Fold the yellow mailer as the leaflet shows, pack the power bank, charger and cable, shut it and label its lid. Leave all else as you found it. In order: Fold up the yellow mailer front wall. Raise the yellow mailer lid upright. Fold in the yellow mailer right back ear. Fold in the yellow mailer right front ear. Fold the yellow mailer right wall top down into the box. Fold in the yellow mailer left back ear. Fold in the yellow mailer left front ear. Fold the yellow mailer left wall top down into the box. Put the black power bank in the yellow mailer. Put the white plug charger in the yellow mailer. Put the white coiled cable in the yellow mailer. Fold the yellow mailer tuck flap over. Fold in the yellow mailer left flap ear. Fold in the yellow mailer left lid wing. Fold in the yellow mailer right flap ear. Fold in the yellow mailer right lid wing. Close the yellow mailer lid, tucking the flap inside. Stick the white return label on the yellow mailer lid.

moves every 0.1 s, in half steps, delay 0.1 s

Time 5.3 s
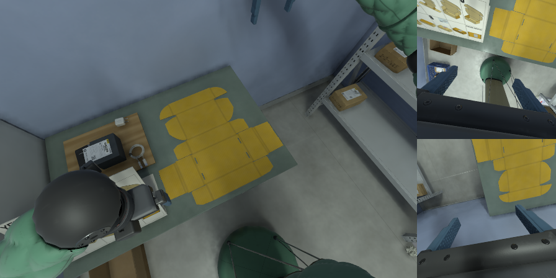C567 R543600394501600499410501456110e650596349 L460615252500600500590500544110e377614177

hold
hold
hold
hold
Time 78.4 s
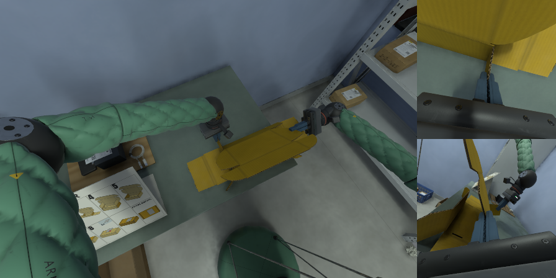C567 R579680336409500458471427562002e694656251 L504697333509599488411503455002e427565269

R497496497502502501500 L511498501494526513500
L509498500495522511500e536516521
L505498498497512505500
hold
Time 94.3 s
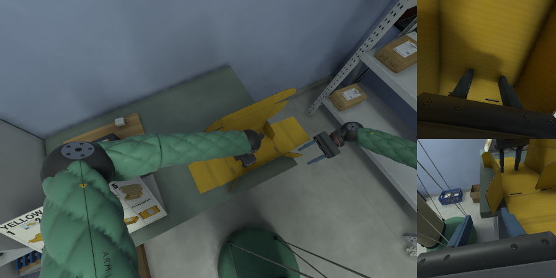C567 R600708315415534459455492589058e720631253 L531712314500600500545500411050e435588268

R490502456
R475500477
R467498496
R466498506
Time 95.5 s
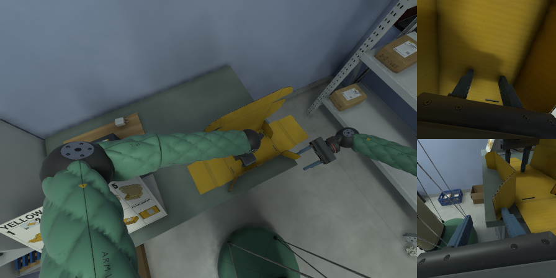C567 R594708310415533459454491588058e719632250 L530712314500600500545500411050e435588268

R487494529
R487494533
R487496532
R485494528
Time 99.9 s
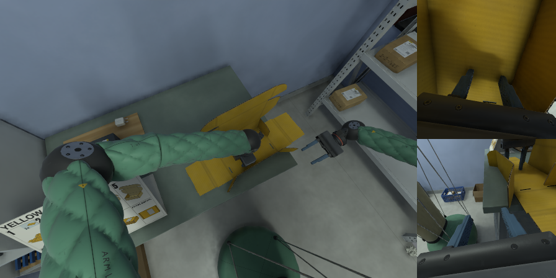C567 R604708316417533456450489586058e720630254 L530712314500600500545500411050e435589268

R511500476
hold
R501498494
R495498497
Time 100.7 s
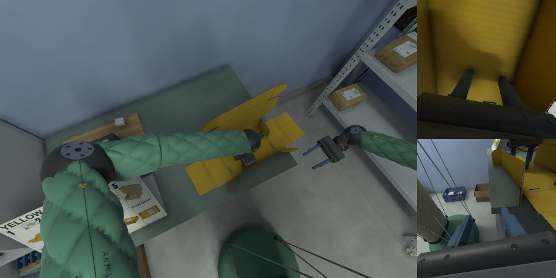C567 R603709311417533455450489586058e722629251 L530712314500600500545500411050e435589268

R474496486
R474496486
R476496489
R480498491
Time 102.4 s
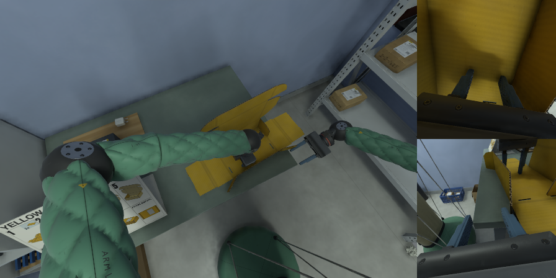C567 R590708317417533455449489585058e714636256 L530712314500600500545500411050e435588268

R480494524
R477494525
R474496523
R471496520
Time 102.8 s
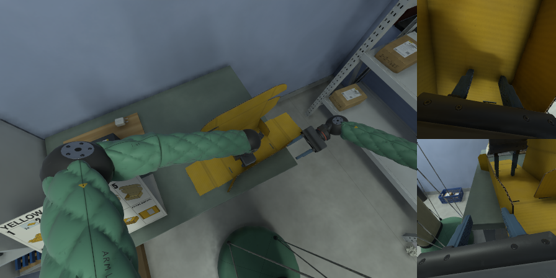C567 R587707323417533455449489585058e710638260 L530712314500600500545500411050e435588268

R470494517
R470494512
R467494509
R467494505
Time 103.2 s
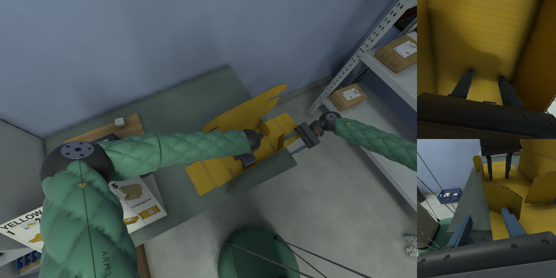C567 R580707327417533455449489585058e705641264 L530712314500600500545500411050e435588268

R468494498
R478496494
hold
hold
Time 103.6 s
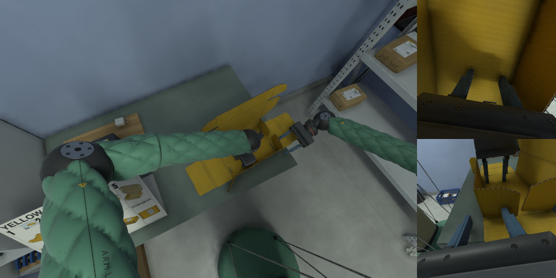C567 R574706327417534455449489585058e702643265 L530712314500600500545500411050e435588268

hold
R485498495
R472496489
R469498481
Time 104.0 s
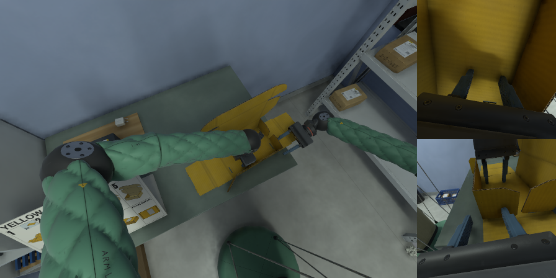C567 R572707327417533455449489585058e701643265 L530712314500600500545500411050e435588268

R473498477500500500482 L497510497
R473500472
R471498471500500500469
R480498477
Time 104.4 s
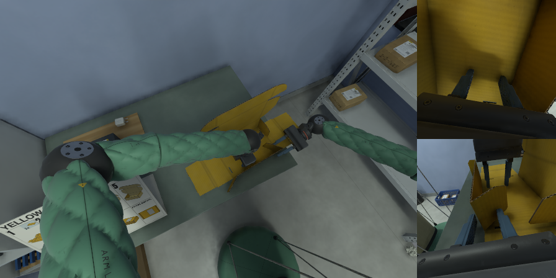C567 R567707322417533455449489585030e700645264 L530712314500600500545500411050e435588268

R490498484500500500487
R496498489
R497498492
R499498493
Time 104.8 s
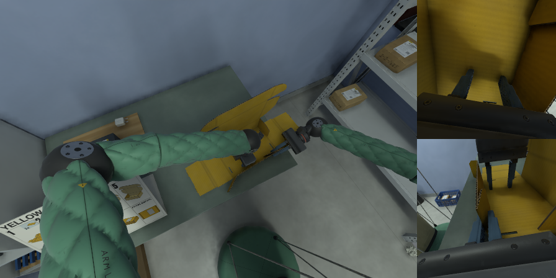C567 R565707320417533455449489586008e699646263 L530712314500600500545500411050e435588268

hold
hold
R498498495500498500517
R497498497
R499498502500500500532
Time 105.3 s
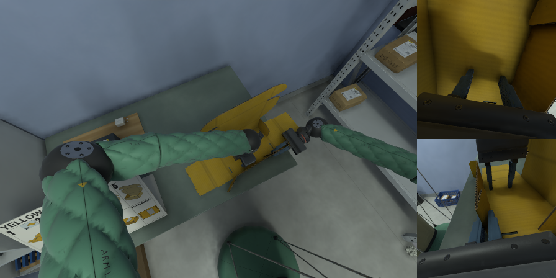C567 R565707319417533455449489586008e700646263 L530712314500600500545500411050e435588268

R507498508
R517496515500500500521
R526496519
R536496521502500501508
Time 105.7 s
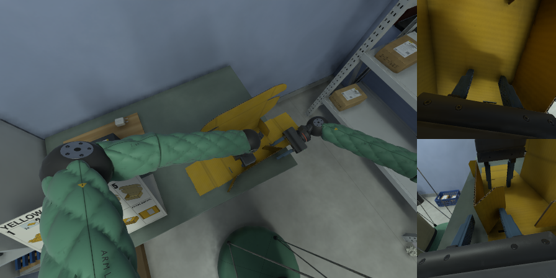C567 R566707321417533455449489586050e700646263 L530712314500600500545500411050e435588268

R544498520
R544498518501500498500
R529498509
hold
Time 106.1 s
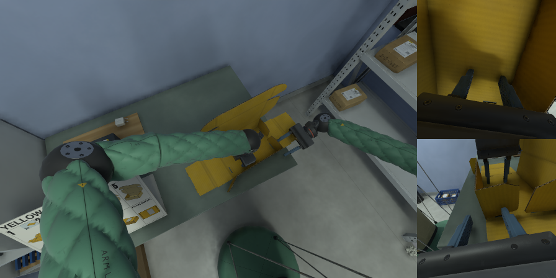C567 R575707326417533455449489586058e703643264 L530712314500600500545500411050e435588268

hold
hold
hold
R500496500500498500496
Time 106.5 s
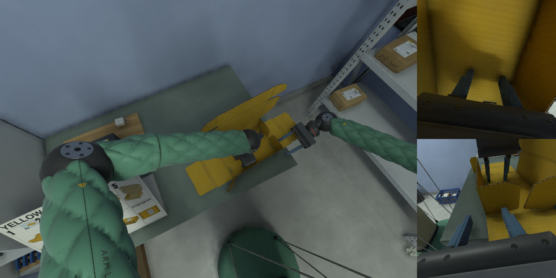C567 R576707327417534455449489586058e704642264 L530712314500600500545500411050e435588268

R511494505504496500500
R522492510511494501489
R534490518516492499500
R542488524521490499491
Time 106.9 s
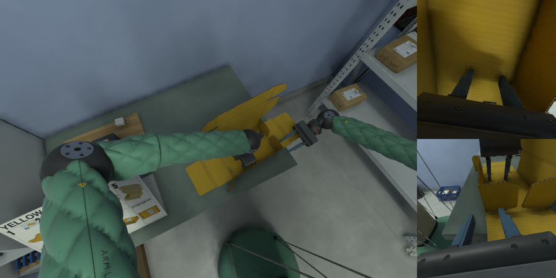C567 R579706328419536454446485583047e704641265 L530712314500600500545500411050e435588268

R547486531524486500500
R548486533526486501495
R544488538527486499500
R542492544527484499496
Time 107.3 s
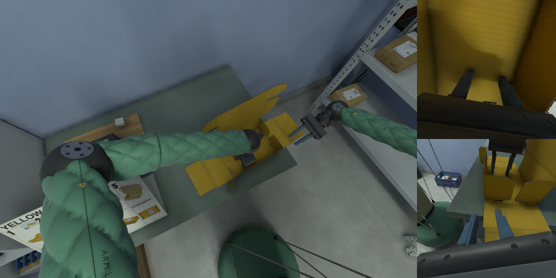C567 R590704336423544454439470574033e708636268 L530712314500600500545500411050e435588268

R535496547525484498500
R535498554527486499496
R532502555527486499500
R532502555527486499496
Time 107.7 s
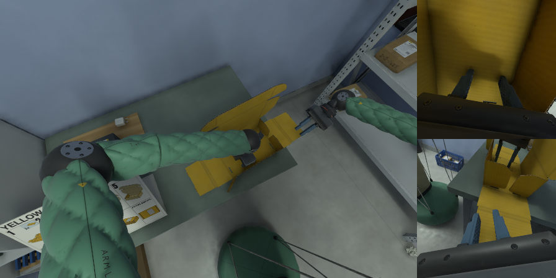C567 R597704347428553455432457559025e709632273 L530712314500600500545500411050e435588268

R532504555528486497500
R531504552528486497500
R526508543521488499500
R522516534513492500500
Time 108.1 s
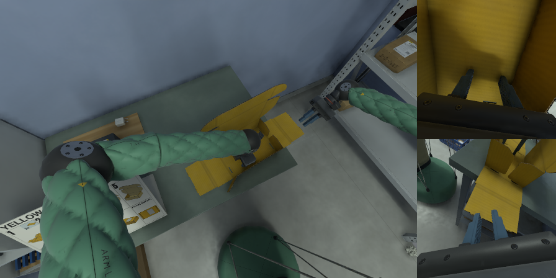C567 R604705358433562459426448542021e707630278 L530712314500600500545500411050e435588268

R517522521507496499500
R512526512504498500503
R507530503
R503532499
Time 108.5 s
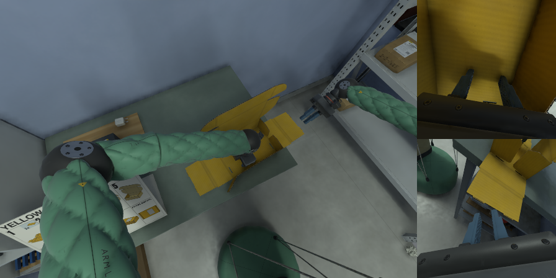C567 R608711363434563460425446538021e704631281 L530712314500600500545500411050e435588268

R501532498501502498496
R495532496
R492530494
R488528492
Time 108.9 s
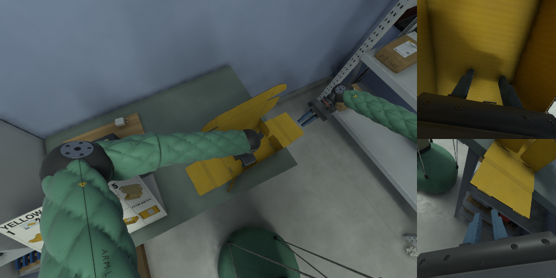C567 R607718363434564460425446538020e701634281 L530712314500600500545500411050e435588268

R481520489
R474512486
R471504482
R473502483
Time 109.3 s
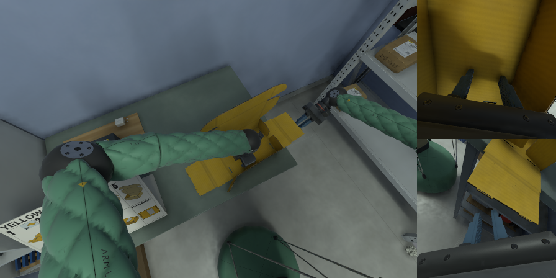C567 R603723360434564460425446538020e698637280 L530712314500600500545500411050e435588268

R478500485500500500500
R484498488
hold
R497498497
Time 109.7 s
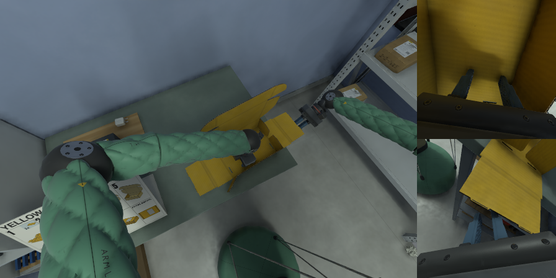C567 R599723358434564460425446538020e697639279 L530712314500600500545500411050e435588268

hold
hold
R496492494
R493484492503498499505
R497466497507494499500
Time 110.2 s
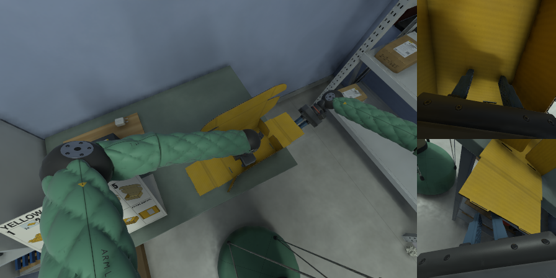C567 R598723357434564460425446538020e697639279 L530712314500600500545500411050e435588268

R504450500514490498504
R506442501520488496500e519478507
R503440497520486496500
R496438494520484496500
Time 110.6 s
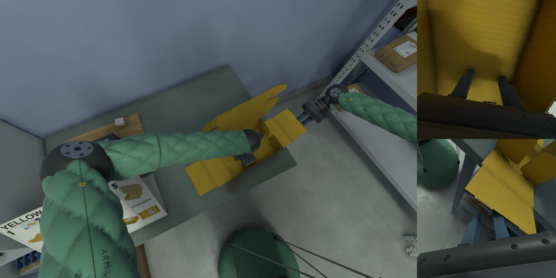C567 R599713358439570463421445526024e702634280 L530712314500600500545500411050e435588268

R488436492521482497504
R479436488522480495500
R472440485520480494507
R466446482520480494500
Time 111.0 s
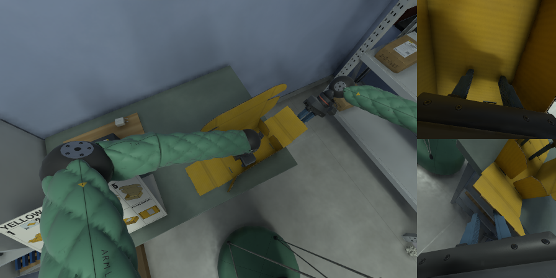C567 R596700356446577467417445506031e708627282 L530712314500600500545500411050e435588268

R463450480520480494500
R460458477520480494500
R456462475520478494505
R453466474519478493500
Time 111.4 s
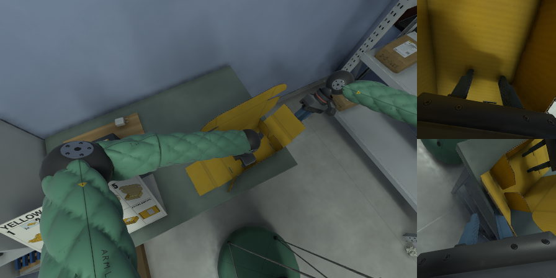C567 R589690352455585472415449485036e709622285 L530712314500600500545500411050e435588268

R451472473519478493500
R453476474519478493500
R455476474517478492504
R458482476514480493500e465522519
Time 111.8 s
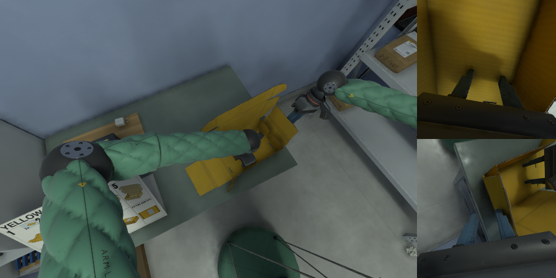C567 R579685347463590477417457465040e706622289 L530712314500600500545500411050e435588268

R460486477512482492506
R462490478510490493500
R464492479505496494500
R478496485503500495500
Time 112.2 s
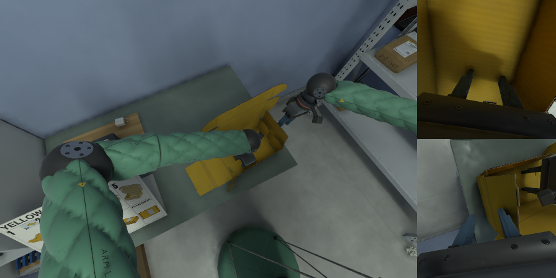C567 R571683342470594481419465453046e700626293 L530712314500600500545500411050e435588268

R492496494
R500498496500500500500
hold
R497498497500500500506
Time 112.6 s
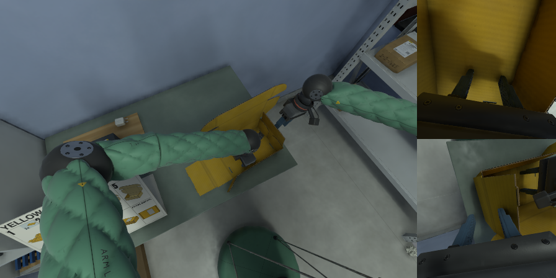C567 R569683341472594482419467453046e698627294 L530712314500600500545500411050e435588268

R486502491502500496500
R478508485505500494512
R473512483505500494500
R474514484504500491505
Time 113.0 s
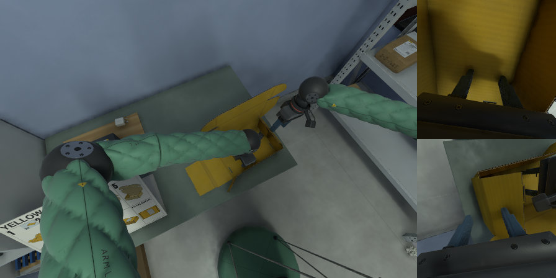C567 R566684340474595484418470452057e696628294 L530712314500600500545500411050e435588268

R478520485504500491500
R480524486506500492500
R484528488506500492500
R487528490504500491500
